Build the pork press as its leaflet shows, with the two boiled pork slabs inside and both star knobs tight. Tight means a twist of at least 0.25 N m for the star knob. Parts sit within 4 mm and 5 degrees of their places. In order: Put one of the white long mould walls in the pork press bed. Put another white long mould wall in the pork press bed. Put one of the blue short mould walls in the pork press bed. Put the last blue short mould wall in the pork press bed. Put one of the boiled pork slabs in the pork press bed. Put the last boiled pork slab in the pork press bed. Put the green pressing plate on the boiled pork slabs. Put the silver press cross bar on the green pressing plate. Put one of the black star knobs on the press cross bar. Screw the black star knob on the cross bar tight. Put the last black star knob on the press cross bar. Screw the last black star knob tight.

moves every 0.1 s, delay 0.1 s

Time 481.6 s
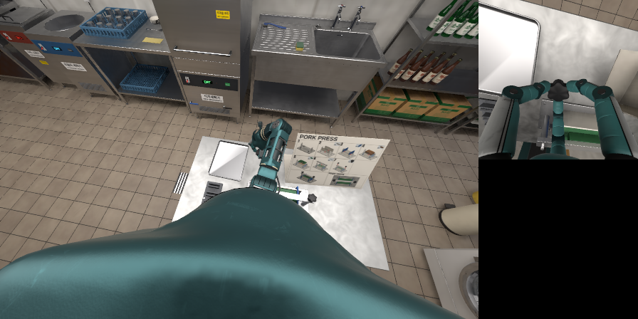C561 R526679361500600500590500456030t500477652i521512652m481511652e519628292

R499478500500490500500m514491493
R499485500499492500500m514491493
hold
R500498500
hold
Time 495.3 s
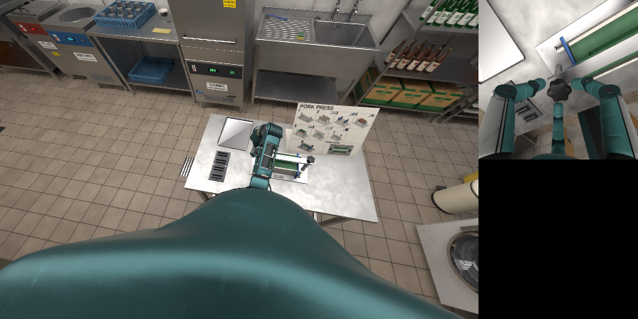C561 R525678361500600499553499415049t500467653i529517652m472516653e514634285

R501499501500442501500
R501499501500442501500
R500499501500442501500
R500500501500449501500
R500500501500469500500
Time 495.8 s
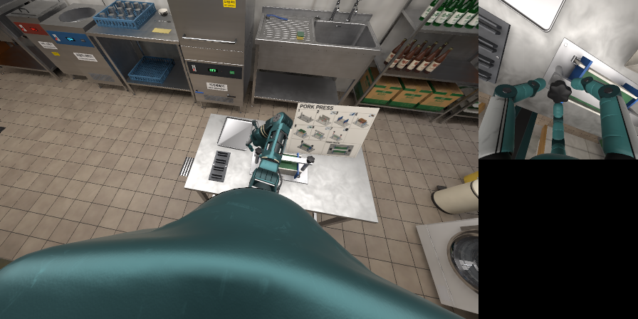C561 R525678362500600500600500498049t500467653i529517652m472516652e521622299

R501500501500489500500
hold
hold
R500500500
hold
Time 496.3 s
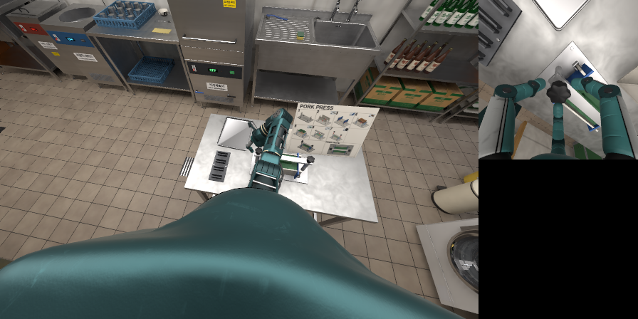C561 R525678362500600500600500508049t500467653i529517652m472516652e521621301

hold
Rt500502500m501499500
Rt500506500i496498500m504497500
hold
Rt500506500i496498500m504497500
Rt500506500i496498500m502499500
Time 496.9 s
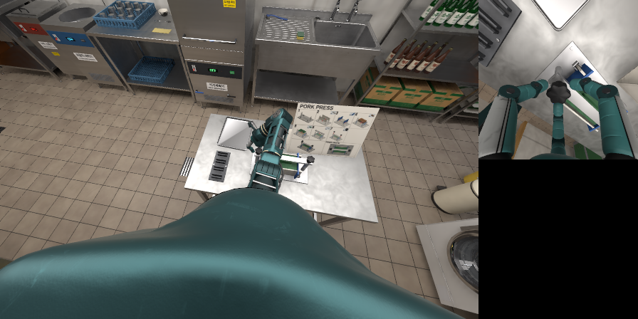C561 R525678362500600500600500508040t500473653i525515652m475514653e521621301

Rt500503500i496498500m500500499
Rt500500499i496498500
R500500500500513500500t500503499i499499500m503498499
R501500500500531500500t500507498i495497498m508495498
R500501499500543500500t500510497i492496497m511493497
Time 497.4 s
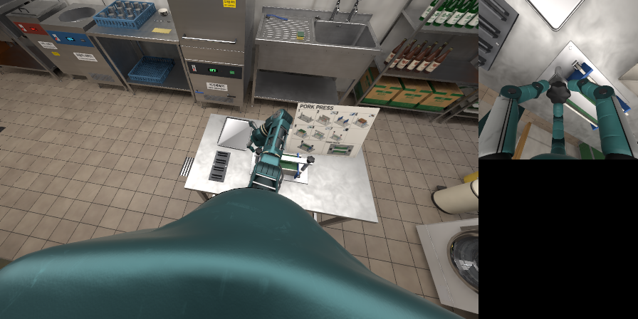C561 R525678362500600500599500489037t500475653i523513653m475515652e521623298

R500501499500546500500t500510497i491495496m512493496
R500500499500546500500t500510496i490494495m512493495
R500500499499547500500t500511496i488493495m513492495
R500500499500547500500m513492494
R500500498500547499500
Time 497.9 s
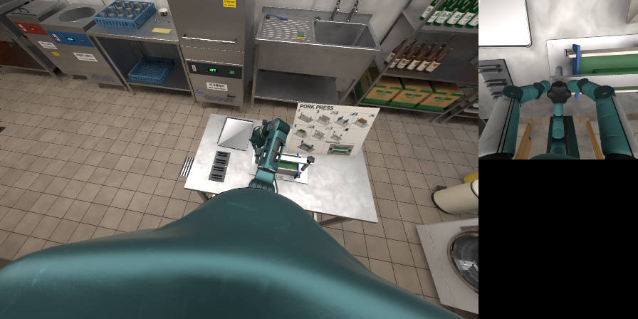C561 R525678362499600499560500420035t500476653i523513652m476514652e516632286

R500500498500546499500
R499500498500546499500
R499500498500533499500
R499500498500516500500
hold
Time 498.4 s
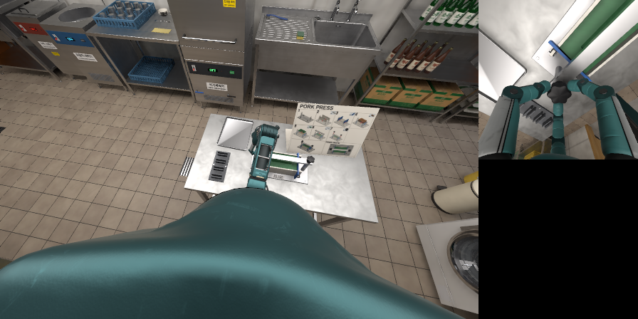C561 R526678362499600500501500400035t500476653i523513652m476514652e511636282

hold
Rt500509496i489494495m512493495
Rt500504498i495497498m505497498
Rt500499500i501500500m499500500
Rt500499500
Rt500499500i501501500m499501500
Rt500498500i502501500m498501500
Rt500497500i503502500m496502500
R499500500t500493499i505503500m496502500
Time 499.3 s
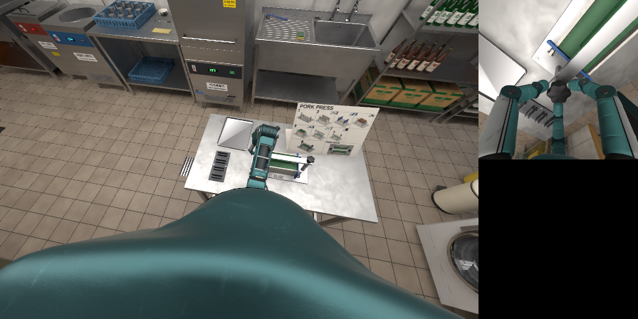C561 R526678362499600500501500400041t500473653i525515653m474515652e511636282

Ri503502500m498501500
Rt500496500i501501500
hold
R501500500500484500500t500501500
R501501500500462500500t500501500
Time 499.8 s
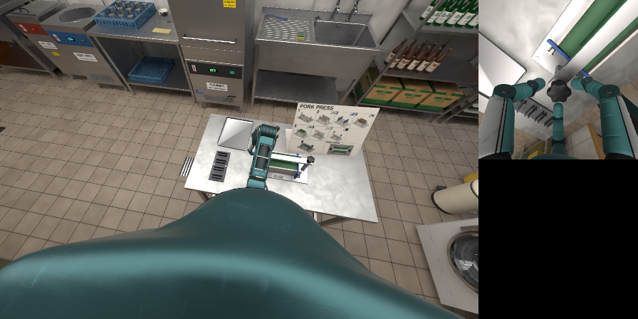C561 R525678362499600500503500400050t500467653i529516653m471517653e511636282

R501500500500446500500
R500500500500442500500
R500499501500442500500
R500500501500442501500
R500499501500441501500
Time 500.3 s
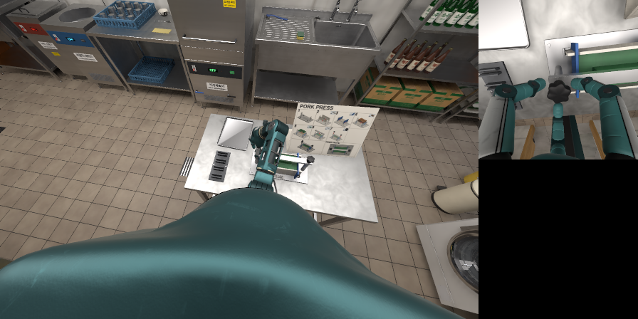C561 R525678362501600499582499443049t500468653i528516653m471517653e518629292

R500500500500442501500
R500499500500458501500
R500499500500480501500
hold
hold
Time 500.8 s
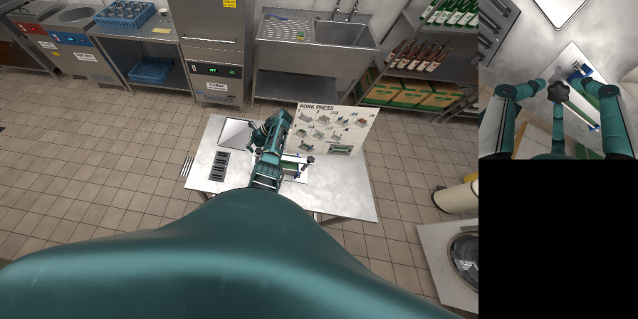C561 R525678362499600500600501509049t500468653i528516653m471517653e521621301

R500500500t500502500i499499500m501499500
Rt500505500i496497500m504497500
Rt500505500
Rt500505500i496497500m504497500
Rt500505500i496497500m504497500
